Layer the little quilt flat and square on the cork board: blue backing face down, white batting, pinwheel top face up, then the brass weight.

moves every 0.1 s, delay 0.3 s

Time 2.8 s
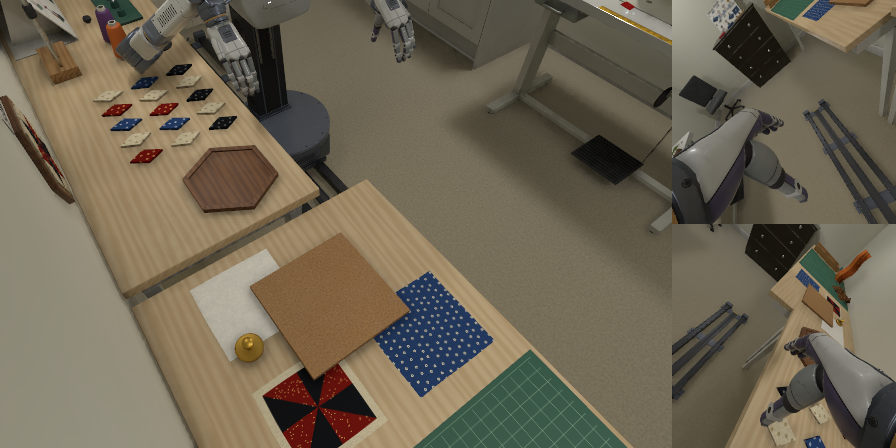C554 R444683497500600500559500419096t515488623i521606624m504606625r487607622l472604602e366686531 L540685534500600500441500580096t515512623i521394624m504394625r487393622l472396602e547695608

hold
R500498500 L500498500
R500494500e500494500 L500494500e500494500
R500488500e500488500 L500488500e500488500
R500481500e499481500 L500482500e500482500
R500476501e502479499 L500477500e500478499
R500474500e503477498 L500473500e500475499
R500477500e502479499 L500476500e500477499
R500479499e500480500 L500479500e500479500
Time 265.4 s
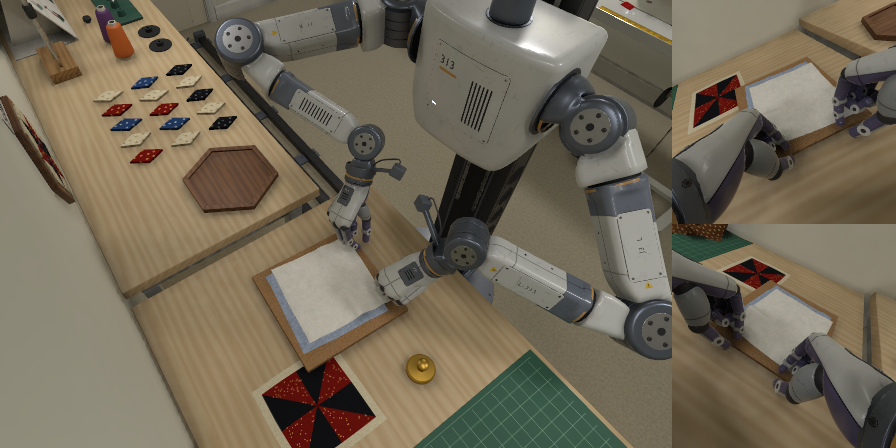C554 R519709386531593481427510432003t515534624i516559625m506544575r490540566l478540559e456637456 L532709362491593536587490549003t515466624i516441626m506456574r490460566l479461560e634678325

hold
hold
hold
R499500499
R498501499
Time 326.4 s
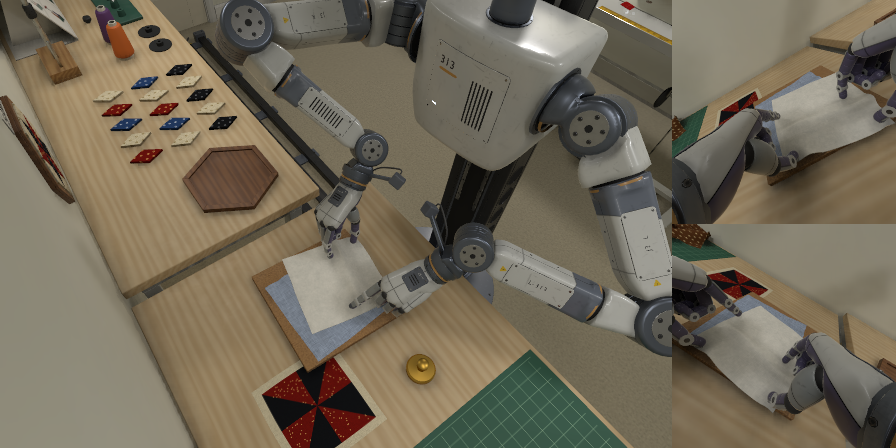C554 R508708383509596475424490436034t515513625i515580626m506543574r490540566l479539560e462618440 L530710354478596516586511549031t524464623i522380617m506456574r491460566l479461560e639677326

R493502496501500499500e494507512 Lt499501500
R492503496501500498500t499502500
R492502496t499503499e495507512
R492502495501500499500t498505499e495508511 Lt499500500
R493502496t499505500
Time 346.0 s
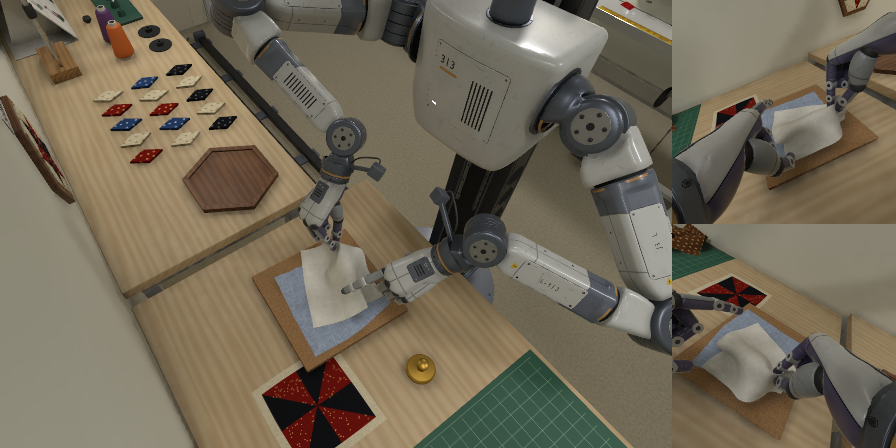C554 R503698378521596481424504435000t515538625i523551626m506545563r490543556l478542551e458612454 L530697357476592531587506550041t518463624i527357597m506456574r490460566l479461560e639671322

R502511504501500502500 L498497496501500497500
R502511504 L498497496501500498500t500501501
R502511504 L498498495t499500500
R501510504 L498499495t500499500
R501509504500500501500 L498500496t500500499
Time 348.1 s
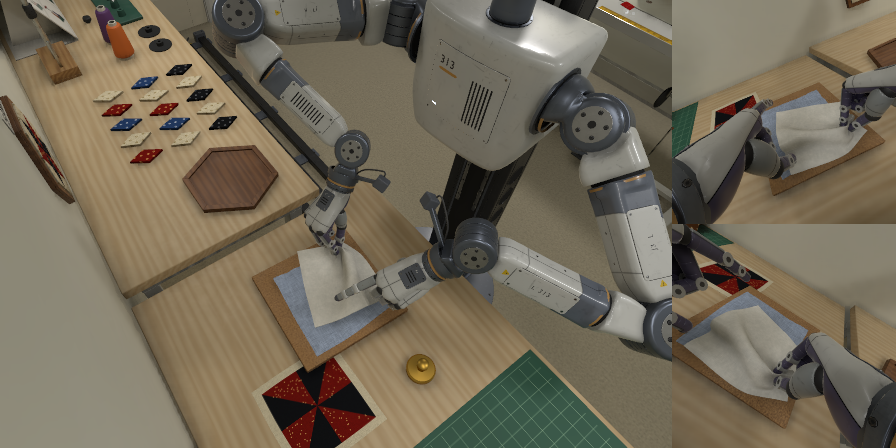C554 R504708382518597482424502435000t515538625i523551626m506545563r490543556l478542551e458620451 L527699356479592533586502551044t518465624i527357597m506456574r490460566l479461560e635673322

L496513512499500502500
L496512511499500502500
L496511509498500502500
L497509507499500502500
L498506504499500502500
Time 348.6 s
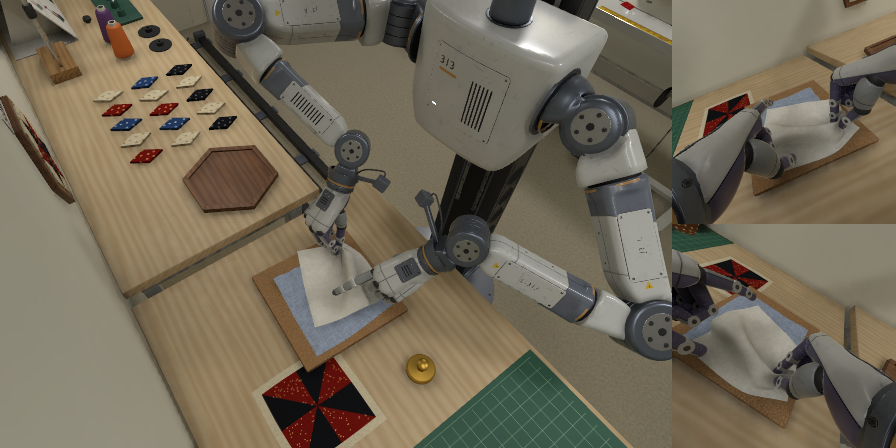C554 R504708382518597482424502435000t515538625i523551626m506545563r490543556l478542551e458620451 L525705362475592531586506552044t518465624i527357597m506456574r490460566l479461560e633678325

hold
L500501501
hold
hold
hold
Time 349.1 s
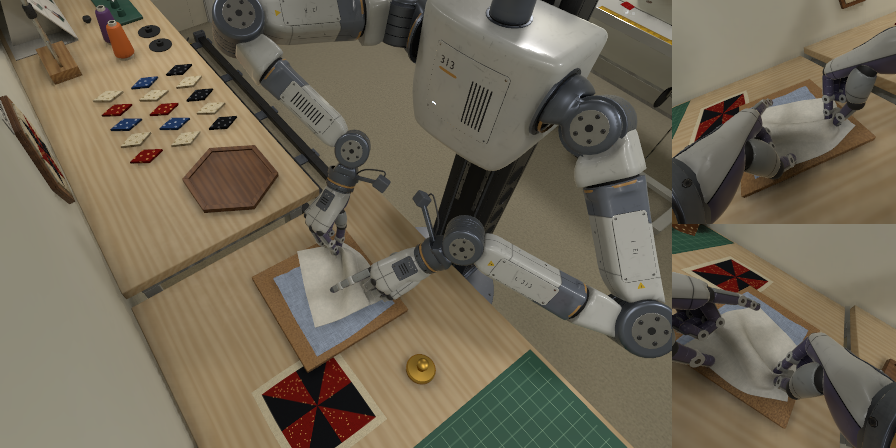C554 R504708382518597482424502435000t515538625i523551626m506545563r490543556l478542551e458620451 L525707363473592530585508551044t518465624i527357597m506456574r490460566l479461560e633681327

L500504500
L499507501
L500508501
L500506500
L501504499
hold
L502502501
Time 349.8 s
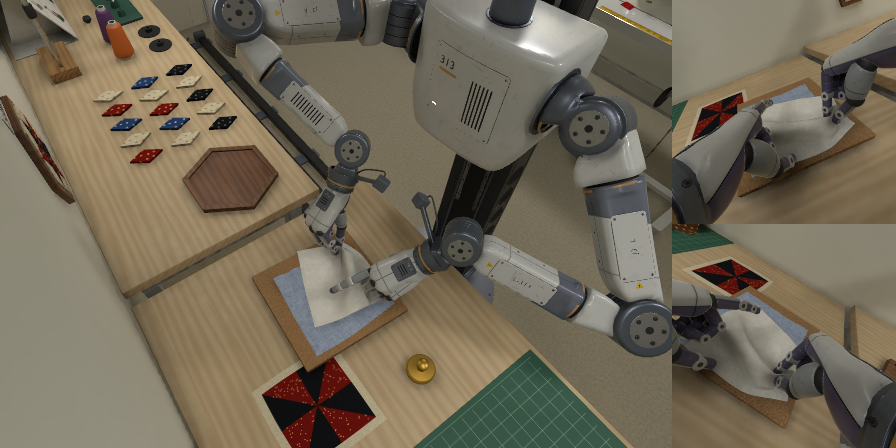C554 R504708382518597482424502435000t515538625i523551626m506545563r490543556l478542551e458620451 L525710363473592530585508551043t518465624i527357597m506456574r490460566l479461560e634682328

L504502503
L505502504
L505501504
L505501503
L504502503
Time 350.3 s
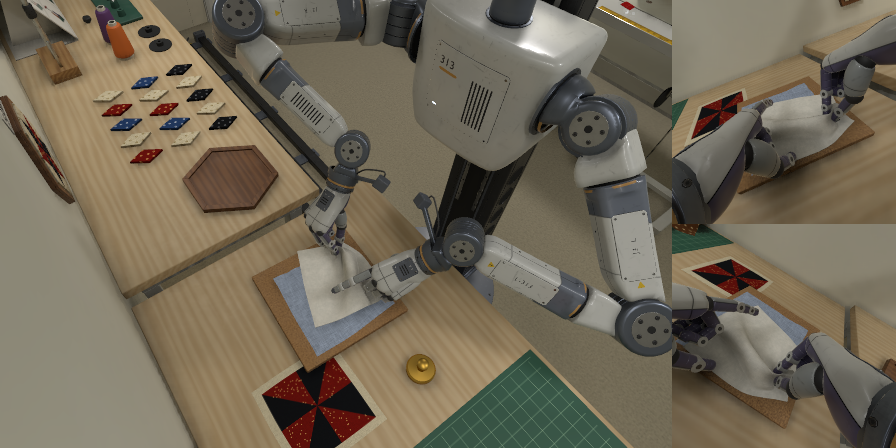C554 R504708382518597482424502435000t515538625i523551626m506545563r490543556l478542551e458620451 L526710364473592530585508552041t519463624i527357597m506456574r490460566l479461560e635682328

L503502502t499501501
L502501501t499500500
L502498500
L503494500
L505488499499500502500
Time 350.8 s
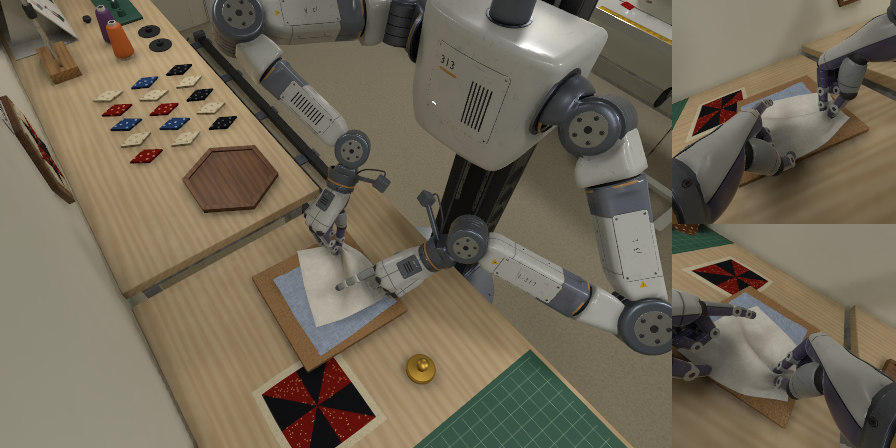C554 R504708382518597482424502435000t515538625i523551626m506545563r490543556l478542551e458620451 L528710365473592530585508551039t519461623i527357597m506456574r490460566l479461560e636682329

L507484498498500503500t500501500
L505488498498500503500t500502500
hold
L500500500
Lt500499500
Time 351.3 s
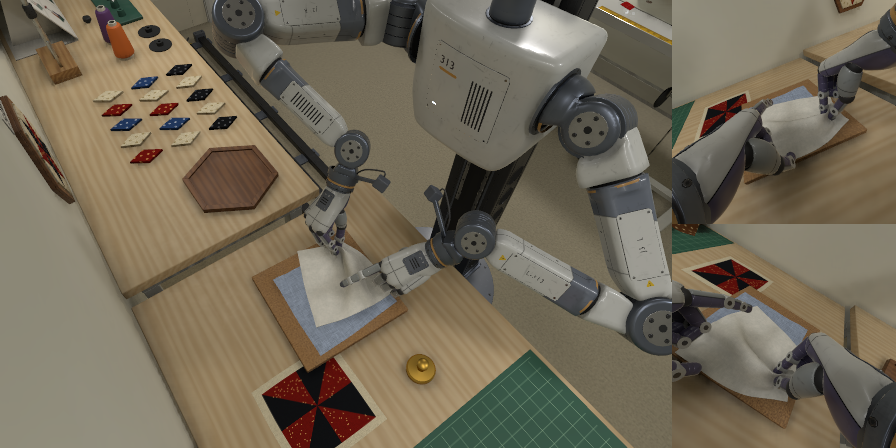C554 R504708382518597482424502435000t515538625i523551626m506545563r490543556l478542551e458620451 L530705365471591528585512551042t518463623i527357597m506456574r490460566l479461560e639679327

Lt500498499
Lt500498500
Lt500500501
Lt500502501
Rt501515495i496486494m500500501r500500501l500500501 L500497498500501499500
Rt500505497i495494497m500499505r500499502 L501492494501502499500
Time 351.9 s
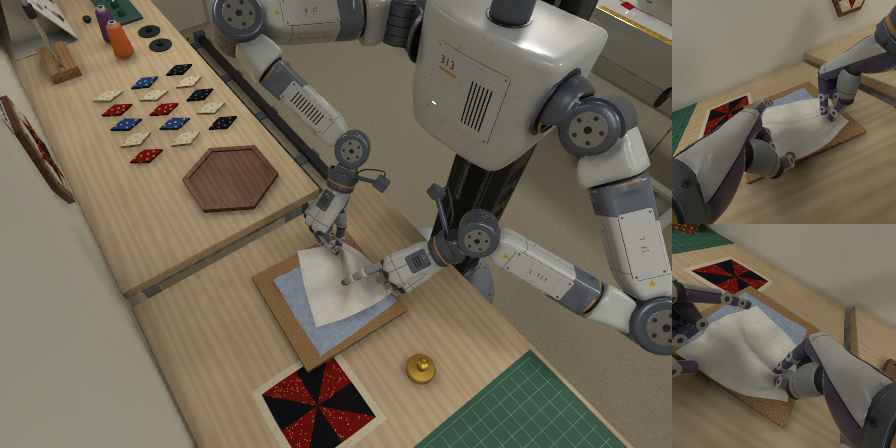C554 R504708382518597482424502435000t515538625i523551626m506545563r490543556l478542551e458620451 L530705365470591528585512551041t518463624i527357597m506456574r490460566l479461560e639679328

Rt501494499i495508499m500501507r500498505l501498504 L502487489501503498500t500499500
Rt504491500i499512499m500499509r500498508l501497507 L502486486502502497500
Rt504491500i499513499m500498505 L500488485
Ri499508500m500499504r500499505 L499493488
Rt500498500i499502500r500500502l500500502 L499497492t500501500
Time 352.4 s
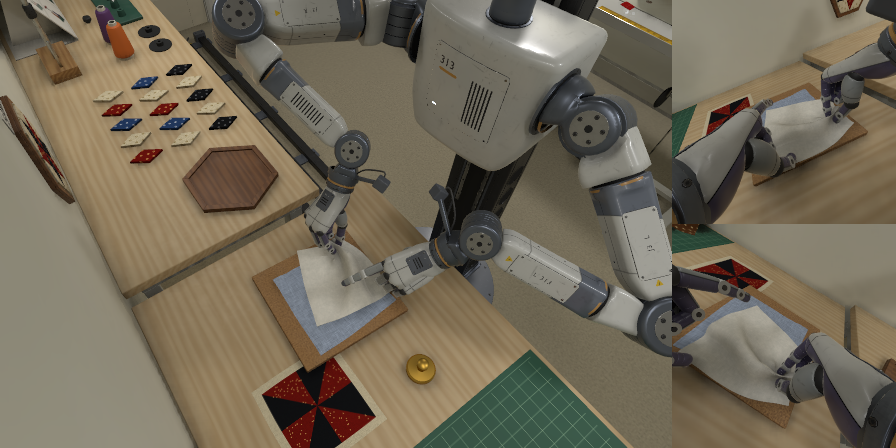C554 R504708382518597483424502435003t514534624i516558625m506544570r490541561l479540555e458620451 L531701361474592530587509549042t518464624i527357597m506456574r490460566l479461560e639675324

Ri499500501 L499498496t500502501
hold
Ri500499500 L500500500
hold
hold
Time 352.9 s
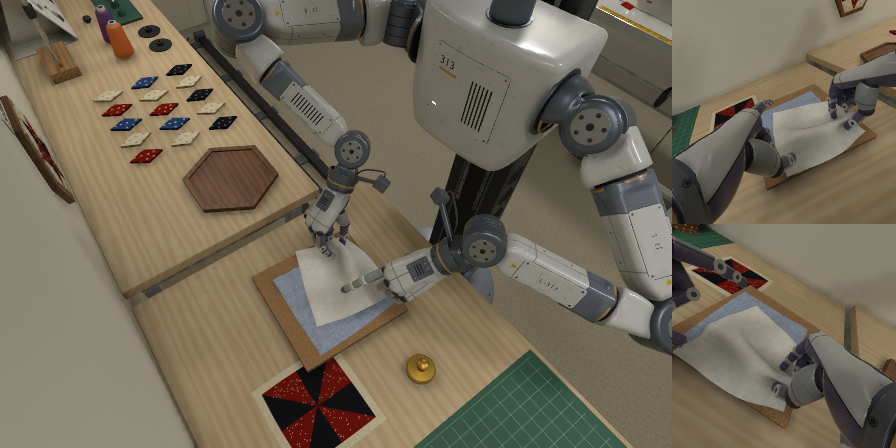C554 R504708382518597483424502435011t515528624i515565625m506543574r490540566l478539560e458620451 L530699358474592530587508549043t518465625i527357597m506456574r490460566l479461560e640672323

hold
hold
R500498501499500501500
R501496501498500502500
R501496501
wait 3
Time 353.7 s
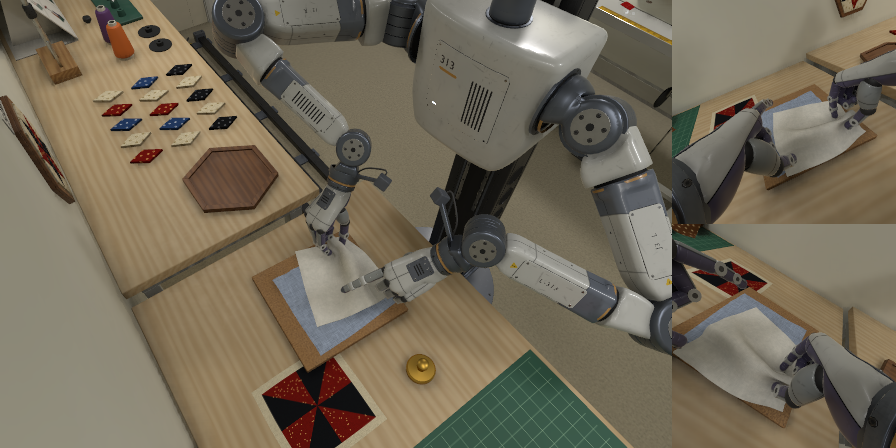C554 R505707382516597481424500435011t515528624i515565625m506543574r490540566l478539560e458620451 L530699358474592530587508549043t518465625i527357597m506456574r490460566l479461560e640672323

Rt500504500i501496500
hold
Ri500496500
Rt500503500i500496500
Rt500503500i500496500
Rt499503500i500496500
Rt499504500i500496500
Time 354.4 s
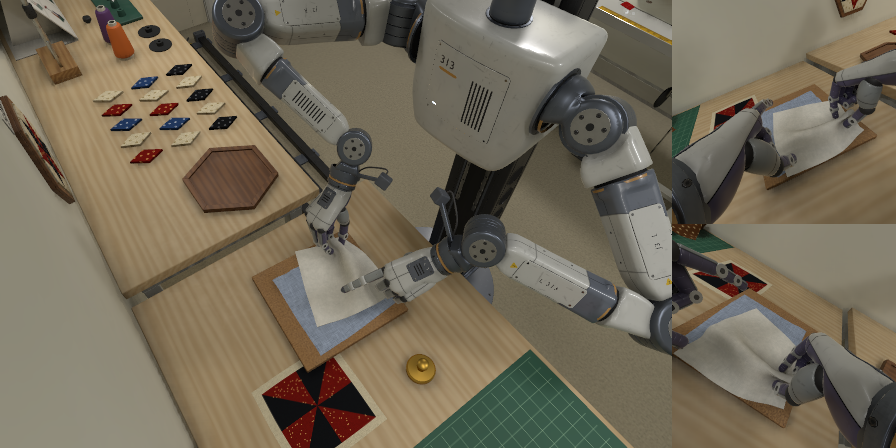C554 R505707382516597481424500435005t515532624i516560625m506543574r490540566l478539560e458620451 L530699358474592530587508549043t518465625i527357597m506456574r490460566l479461560e640672323

Rt500504500i501495500
Rt500504500i500495500
Rt500504500i501494499
Rt500505500i501493498
Rt500507499i501493498
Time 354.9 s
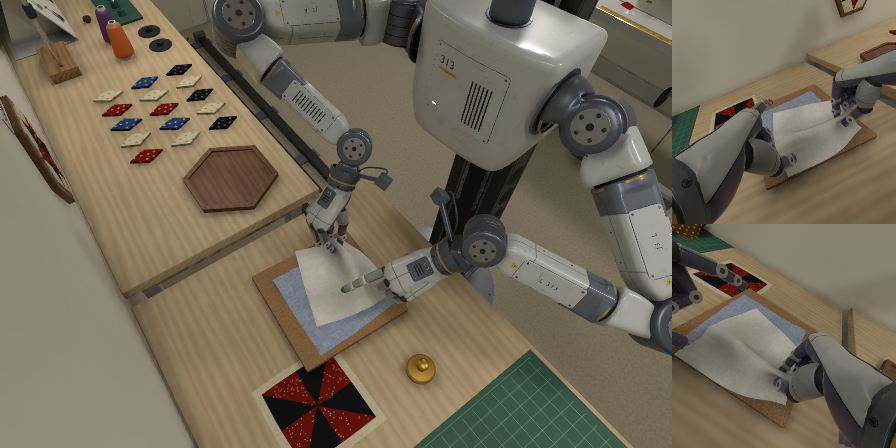C554 R505707382516597481424500435000t515536624i516555626m506543574r490540566l478539560e458620451 L530699358474592530587508549043t518465625i527357597m506456574r490460566l479461560e640672323

Rt501507498i501493498
Rt501512496i502487496m500500497r500500498l501501498
Rt502518494i504481493r500500497
Rt502518494m500500497l501500497
Rm500500497r500500497l500500498
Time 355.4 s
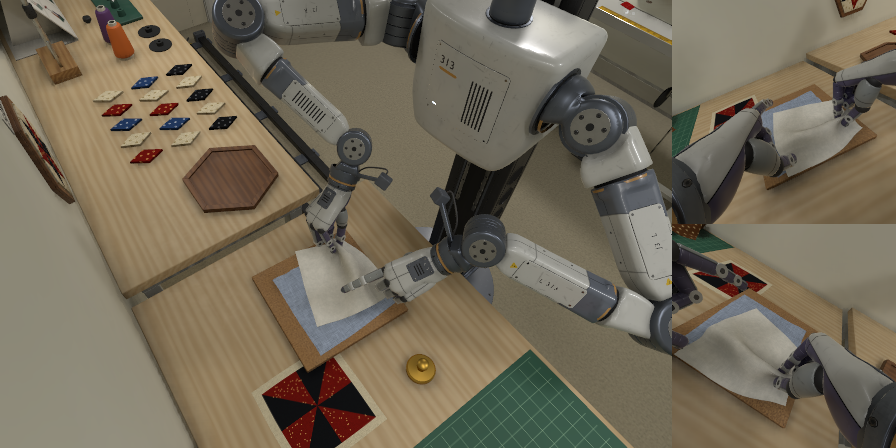C554 R505707382516597481424500435000t515537625i516554626m506543574r490540565l479539559e458620451 L530699358474592530587508549043t518465625i527357597m506456574r490460566l479461560e640672323

Rm500500497r500500497l500500498
Rm500500497r500500497l500500498
Rm500500497r500501497l500501498
Rm500500497l500501498
Rm500500497r500501497l500501498
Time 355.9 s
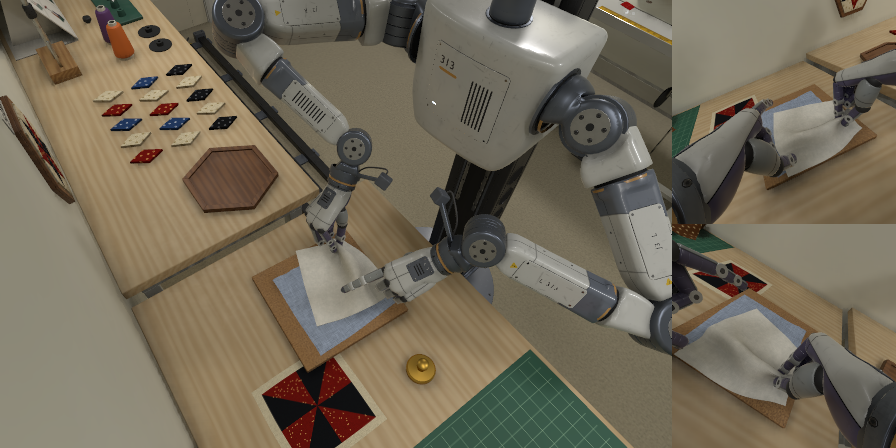C554 R505707382516597481424500435000t515537625i516553626m506543569r490540561l479540556e458620451 L530699358474592530587508549043t518465625i527357597m506456574r490460566l479461560e640672323

Rm500500497l500501498
Rm500501498r500501498l500501498
R500498499
R500496499m500501499r500501499
R500493498r500501499
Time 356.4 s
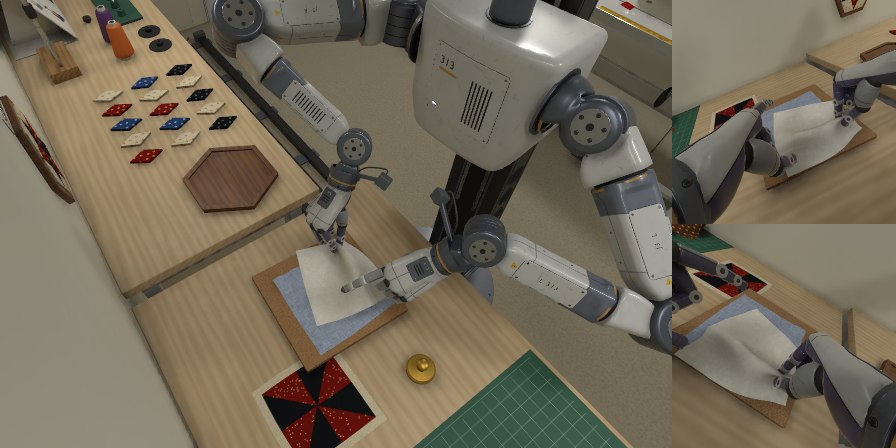C554 R505707382516597481424500435000t515537625i516553626m506544564r490542557l478541552e458620451 L530699358474592530587508549043t518465625i527357597m506456574r490460566l479461560e640672323

R499491498
R499490497e502488499
R498489497
R499489496
R499489496499500499500
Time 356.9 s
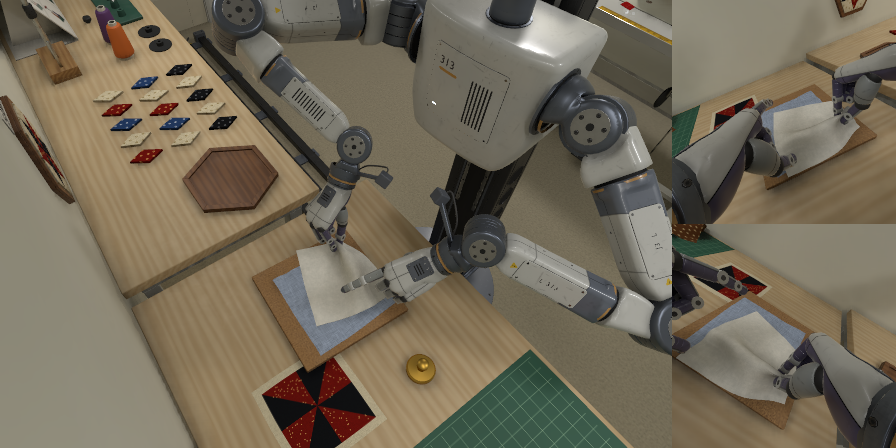C554 R504704381516597481424500435000t515537625i516553626m506545563r490543556l478542551e458617451 L530699358474592530587508549043t518465625i527357597m506456574r490460566l479461560e640672323

R499491496
R499492497499500499500
R499494497499500499500
R499495498
hold
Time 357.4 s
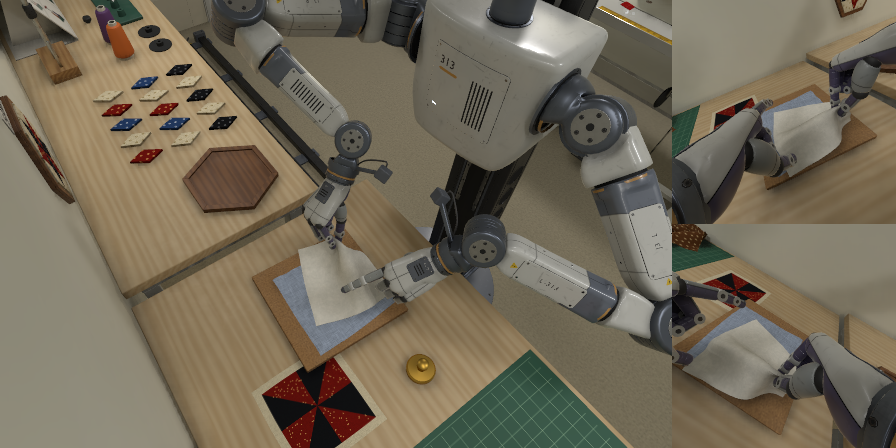C554 R504699379517596480424500435000t515537625i516553626m506545563r490543556l478542551e458613452 L530699358474592530587508549043t518465625i527357597m506456574r490460566l479461560e640672323

hold
hold
hold
R500499499500500499500 L501501501500499501500
R500496498501500498500 L502502503
R499493497501500497500 L503504505499497502500
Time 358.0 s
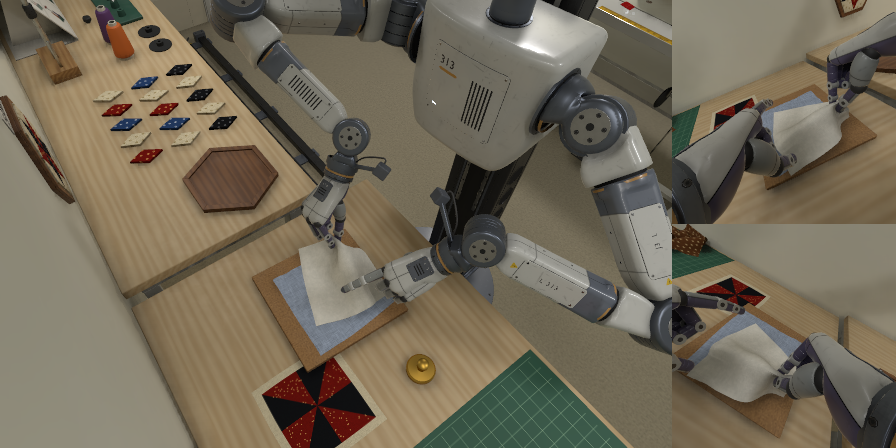C554 R504697379518596479424500435000t515537625i516553626m506545563r490543556l478542551e458613453 L530699358474592530587508549043t518465625i527357597m506456574r490460566l479461560e640672323

R498491496502500497500 L503504506498496503500
R498490495502500497500 L503505507498496504500
R498490495502500497500 L503505507499496504500
R499491495501499497500 L503505507499497504500
R499491496501500497500 L503504506499497503500
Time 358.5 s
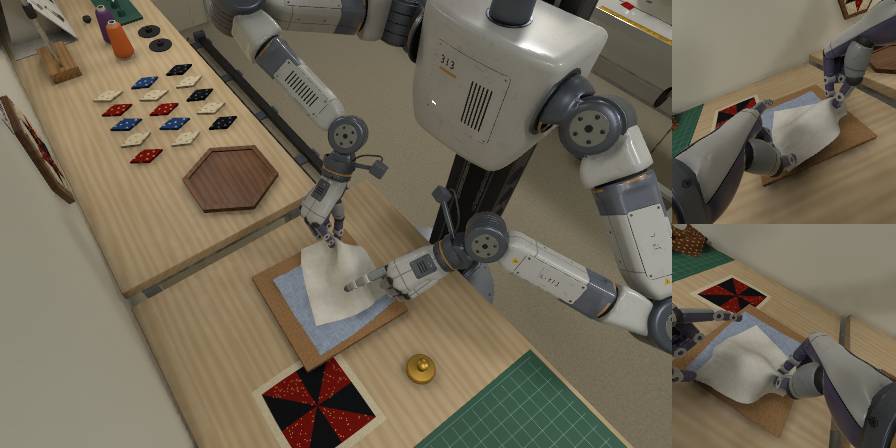C554 R503694377522596481424505436000t515537625i516553626m506545563r490543556l478542551e459609454 L531700360469591527584512553043t518465625i527357597m506456574r490460566l479461560e642675325

R500494497501500497500 L502502505499498502500
R500496498 L501502503499498502500
hold
R499499499
hold
